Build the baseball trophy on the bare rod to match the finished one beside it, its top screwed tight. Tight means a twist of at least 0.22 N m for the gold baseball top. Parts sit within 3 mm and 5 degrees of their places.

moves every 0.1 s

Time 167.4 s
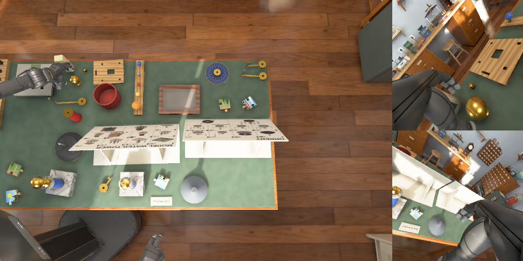C579 R463729198500600500540500592072t513496605i520581606m506582605r492534555l482533550e442713107 L343804378499600499471499404061t513497604i520424605m505424605r491466555l482468550e293722308

hold
L500499499501500500500
hold
hold
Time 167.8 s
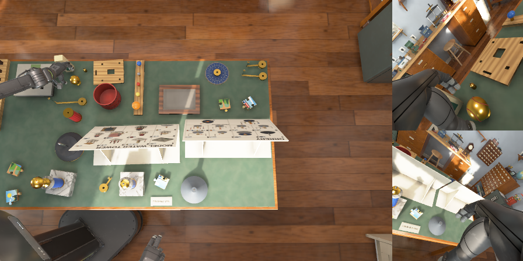C579 R463729198500600500540500592072t513496605i520581606m506582605r492534555l482533550e442713107 L343804379499600500472500404061t513497604i520424605m505424605r491466555l482468550e294722308

hold
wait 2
L501500498
hold
hold
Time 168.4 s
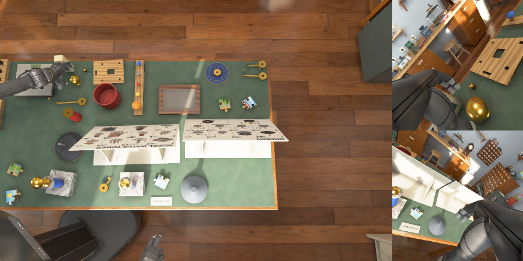C579 R463729198500600500540500592072t513496605i520581606m506582605r492534555l482533550e442713107 L344804378500600500472500404061t513497604i520424605m505424605r491466555l482468550e294722308

L500499499
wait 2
L500505500
L501512500
L501520500
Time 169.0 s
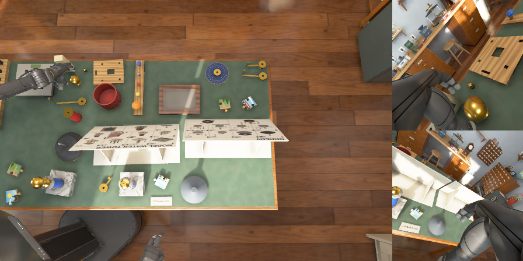C579 R463729198500600500540500592072t513496605i520581606m506582605r492534555l482533550e442713107 L344807379499600500472500404061t513497604i520424605m505424605r491466555l482468550e295723308

L502524500
L501525500
L501522500
L500517500
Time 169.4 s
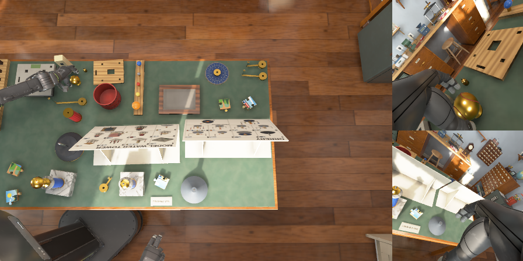C579 R463730198500600500540500592072t513496605i520581606m506582605r492534555l482533550e442713107 L345815379500600500472500404061t513497604i520424605m505424605r491466555l482468550e299728308

L500511499t500495500i500503500m500503500
L499506499501499500500t500493500i500505500m500505500
Li500505500m500505500
L500500499t500494500i500505500m500505500
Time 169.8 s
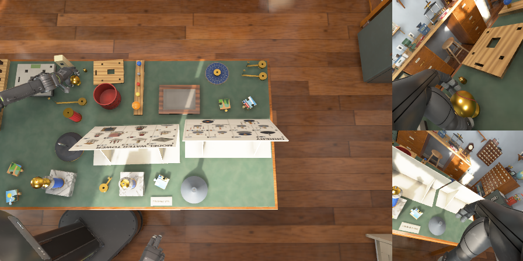C579 R463729198500600500540500592072t513496605i520581606m506582605r492534555l482533550e442713107 L345817379500600501472501404051t513492604i520428605m505428605r491466555l482468550e301730308

Lt500495500i500505500m500505500
Li500505500m500505500
L500499500t500501500i500502500m500505500
Lt500495500i500502500m500501500
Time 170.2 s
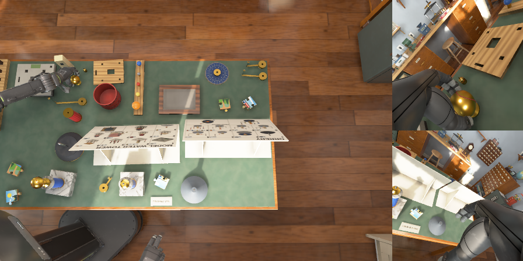C579 R463729198500600500540500592072t513496605i520581606m506582605r492534555l482533550e442713107 L345817379499600501472501404045t513490604i520432605m505433605r491466555l482468550e301730308

Lt501486499i500505500m500504499r500500498l500499498
Lt501477496i500509499m500507498l501500498
Li499510499m500509498r500500498l501500498
Lt501478495i499512498m500511497r500500498l501499498
Lm500512497r500500498l501500498
Lr500500498l500500498
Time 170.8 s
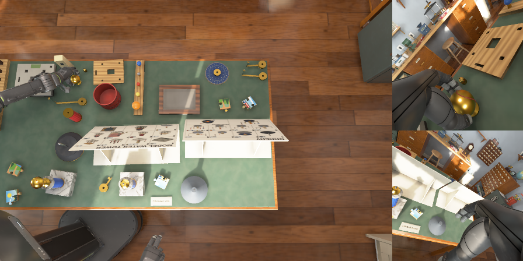C579 R463729198500600500540500592072t513496605i520581606m506582605r492534555l482533550e442713107 L345817379500600501472501404042t513487604i520433605m505433605r492466552l483467547e301730308

Lr500500498l500500498
L499497499
L499494498r500500498l500499498
L499486498
L500478497
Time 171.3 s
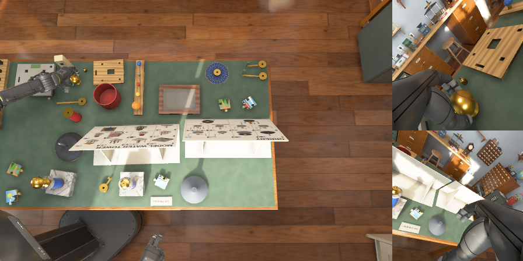C579 R463730198500600500540500592072t513496605i520581606m506582605r492534555l482533550e442713107 L345816379500600501472501404042t513487604i520433605m505433605r492466549l482466544e300729308

L504467492500504500500t502478495r500499498l500499499
L511458482500511500500e478473500
L517452474500518500500
L521450468499522500500
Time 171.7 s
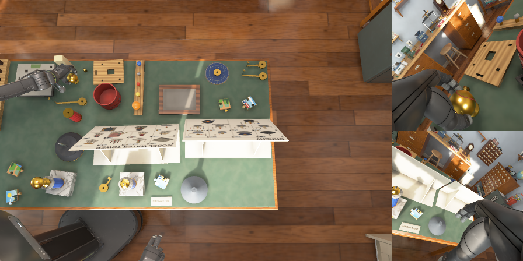C579 R463729198500600500540500592072t513496605i520581606m506582605r492534555l482533550e442713107 L348803375499600502463501407042t513487604i520433605m505433605r492465548l482465543e293721308

L523451466499523500500
L524452464499524500500t503478495r500499499
L525454462499524500500
L526455461499524500500
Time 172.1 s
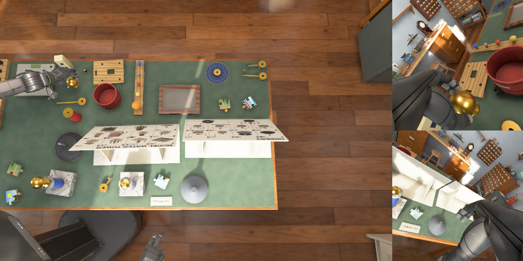C579 R463729198500600500540500592072t513496605i520581606m506582605r492534555l482533550e442713107 L355789365499600501442501418042t513487605i520433605m505433605r492465547l482465543e285715306

L527457459499524500500
L528459457499524499500e494487497
L528462455499524499500
L527465452499524500500
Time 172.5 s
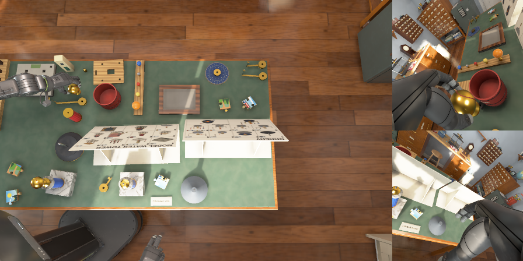C579 R463730198500600500540500592072t513496605i520581606m506582605r492534555l482533550e442713107 L366773350500600501420501440042t514487605i520433605m505433605r492464547l482465543e281711304

L527468451499524500500
L527470450499524500500
L528472450500524500500t500478495m500510498
L528474448500524500500e512488503
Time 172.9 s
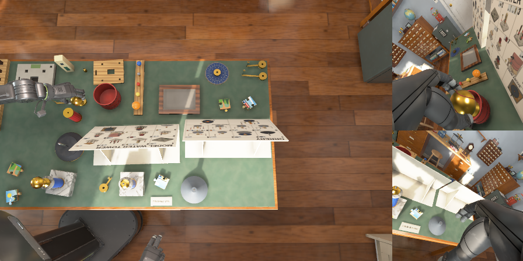C579 R463729198500600500540500592072t513496605i520581606m506582605r492534555l482533550e442713107 L375763334500600501407500464042t514487605i520433605m505433605r492464547l482465543e283708304

L528474447499524500500
L528473447499524500500
L528472447499524500500
L527472447499524500500
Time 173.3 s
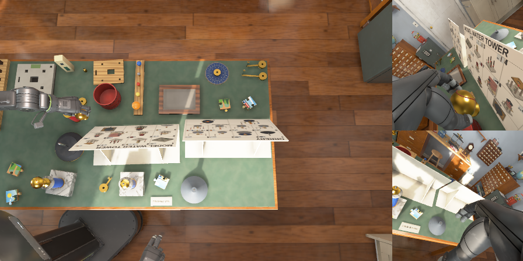C579 R463729198500600500540500592072t513496605i520581606m506582605r492534555l482533550e442713107 L385754316500600501400500491042t513487604i520433605m505433605r492464547l482465543e288704306

L527474446499524500500e528485504
L528476446499524499500
L529481445499524499500
L530487444499524500500
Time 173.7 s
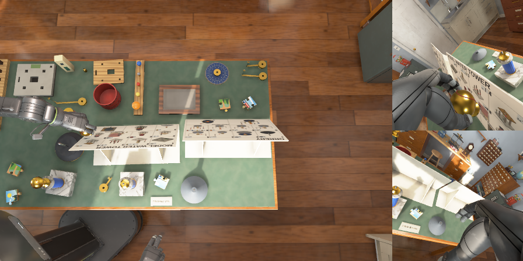C579 R463730198500600500540500592072t513496605i520581606m506582605r492534555l482533550e442713107 L395746299500600501402500518042t513487604i520433605m505433605r492464547l482465543e298699307

L530495444499524500500
L530502444499524500500e546497501
L530510445499524499500e549501499
L529517446499524499500e551505497
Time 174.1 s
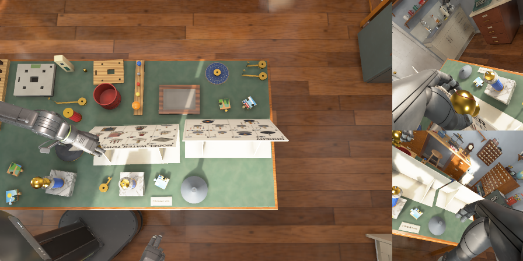C579 R463730198500600500540500592072t513496605i520581606m506582605r492534555l482533550e442713107 L406746280500600501411500545042t513487604i520433605m505433605r492464547l482465543e313698308

L528524448499524499500
L526528451499524499500
L525532453499523499500
L525534453499523499500t503478495i498512498
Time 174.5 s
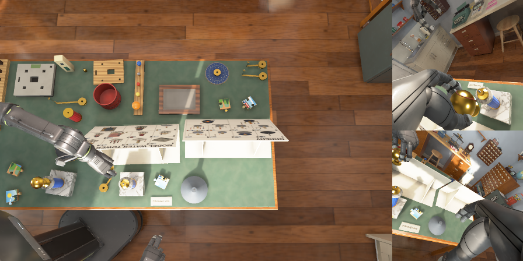C579 R463730198500600500540500592072t513496605i520581606m506582605r492534555l482533550e442713107 L414754265500600500424500565042t513487604i520433605m505433605r492464547l482465543e330703306

L522532458500521499500e547523485
L518525467500517499500e537518486
L511517478500511499500
L505512489
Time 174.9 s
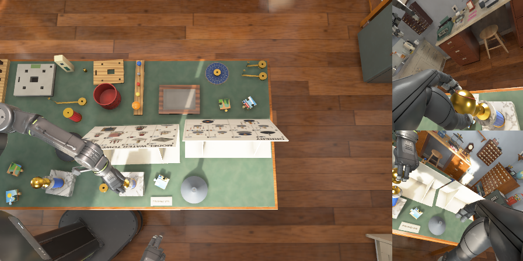C579 R463730198500600500540500592072t513496605i520581606m506582605r492534555l482533550e442713107 L422765252500600500443500582042t514487605i520433605m505433605r492464547l482465543e344709301

L501508496
hold
hold
hold
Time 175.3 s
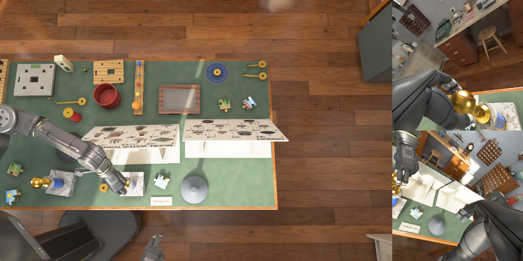C579 R463730198500600500540500592072t513496605i520581606m506582605r492534555l482533550e442713107 L423767251501600500444501583042t514487605i520433605m505433605r492464547l482465543e345711301

Lt500478495
hold
hold
hold
L497499500
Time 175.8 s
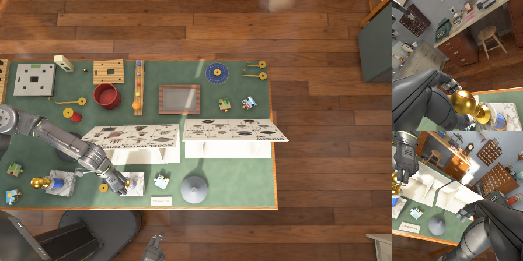C579 R463730198500600500540500592072t513496605i520581606m506582605r492534555l482533550e442713107 L423767251501600500444501583042t513487604i520433605m505433605r492464547l482465543e345711301

L497499501
hold
hold
L498500500
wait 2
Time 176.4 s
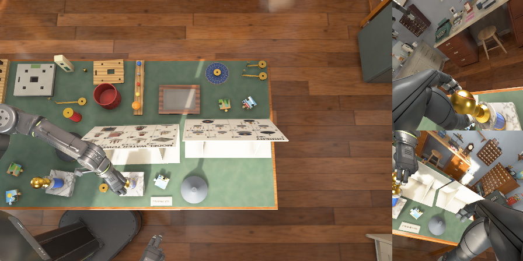C579 R463730198500600500540500592072t513496605i520581606m506582605r492534555l482533550e442713107 L423767251501600500444501583042t513487604i520433605m505433605r492464547l482465543e344711301

hold
L499501501
L499504502
L499505502
L499505501
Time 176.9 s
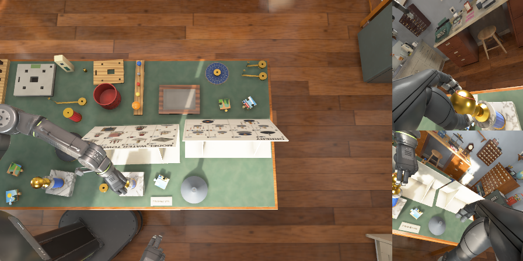C579 R463730198500600500540500592072t513496605i520581606m506582605r492534555l482533550e442713107 L423768251501600500444501583042t513487604i520433605m505433605r492464547l482465543e344712301

L499504501
L499504500
L498504500
L498504500
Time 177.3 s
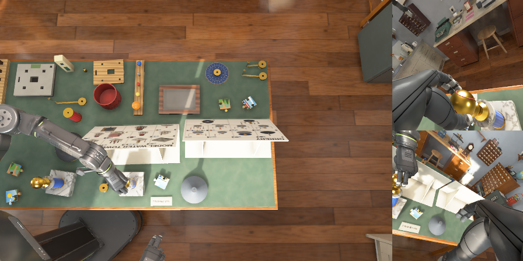C579 R463730198500600500540500592072t513496605i520581606m506582605r492534555l482533550e442713107 L423770251501600500444501583042t513487604i520433605m505433605r492464547l482465543e345713301

L498505501
L498505501
L498505501
hold
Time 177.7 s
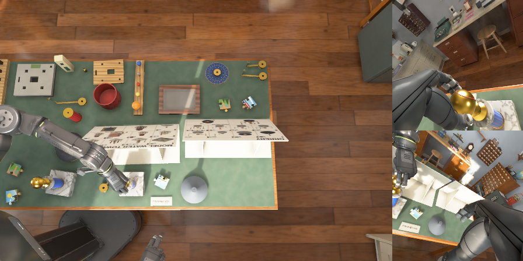C579 R463730198500600500540500592072t513496605i520581606m506582605r492534555l482533550e442713107 L423772251501600500444501583042t513487604i520432605m505433605r492464547l482465543e345714301

hold
hold
L499500501
hold
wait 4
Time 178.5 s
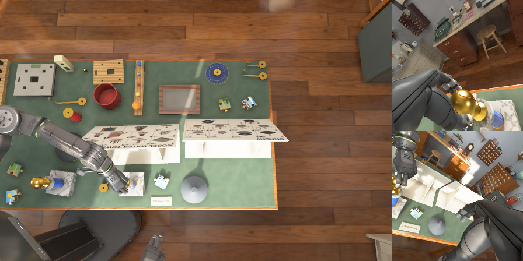C579 R463730198500600500540500592072t513496605i520581606m506582605r492534555l482533550e442713107 L423772251501600500444501583042t513486604i520432605m505432605r492464547l482465543e345714301

L499500501500517500500t501480496
L499500501500535501500t501481496i498512499
L499500501500548500500t500483497i498511499m501510498
L499500501499550500500t500487498i499508500m501507499e532511478
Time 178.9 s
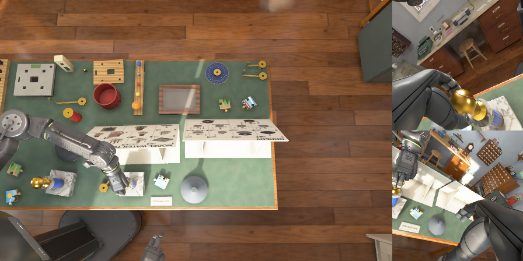C579 R463730198500600500540500592072t513496605i520581606m506582605r492534555l482533550e442713107 L423771251500600500479500598042t514486604i520432605m505432605r492464547l482465543e350719298

L499500501499537500500t500496500i500503500m500503500e528499481
L498500500501517500500t500501500i501500500m499500500
L498501497508487501500t500501500i500499500m500499500e500480501
L498501495516461503500t499502500i500499500m500498500
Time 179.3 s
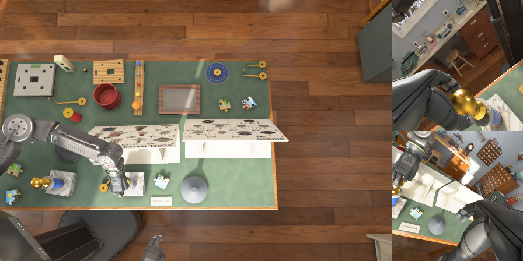C579 R463730198500600500540500592072t513496605i520581606m506582605r492534555l482533550e442713107 L423772251499600504491496599046t514488605i520430606m505431605r492464547l482465543e355717295

L499500495521445506500t500502500i500498500m500498500e497450499
L501499495521439509500t500507500i500495500m500495500r500501501l500500501e507443487
L503499497519438512500t499507500i500494500m500495500r500502503l500501503e517444475
L504499500517437515500i500497500m500497500r500501505
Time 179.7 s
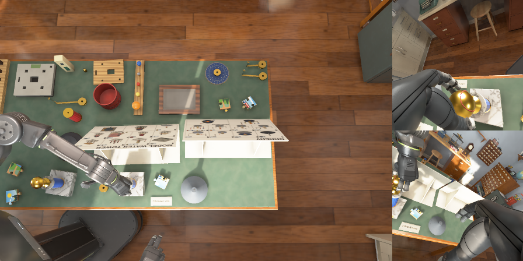C579 R463729198500600500540500592072t513496605i520581606m506582605r492534555l482533550e442713107 L423772251481596521438472573055t514494605i520426606m505426606r492465548l481465544e356700292

L503501502514437518500t499502500l501502504e525473468
L503501503510437519500i500501500r500500502e523493475
L501500505505436514500r500500502l501501503
L499499505502436508500e504503497
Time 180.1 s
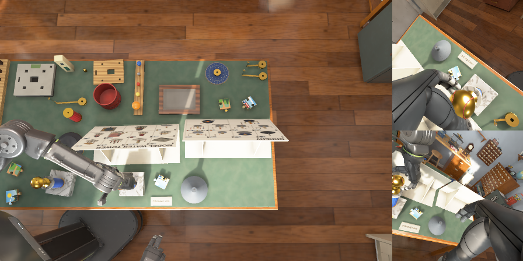C579 R463730198500600500540500592072t513496605i520581606m506582605r492534555l482533550e442712107 L423772251448586501414448502058t513496605i520425606m505425606r492466553l482467549e364693283

L497499506501436503500r500500502
L496499505500437501500r500500502l500500501e495502506
L496499504500437500500e494498505
L495499504500437500500e495494502
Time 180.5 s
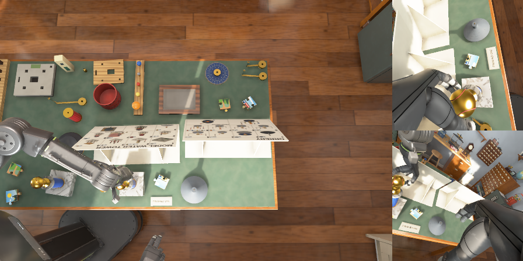C579 R463730198500600500540500592072t513496605i520581606m506582605r492534555l482533550e442712107 L423772251457585469432447450058t513496605i520425606m505425606r492466555l482468550e362693285

L495499503501436500500r500500501e496492500
L494499503501436500500e497497502
L493500501500436500500
L493499501500437500500t500498500i500502500m500503500
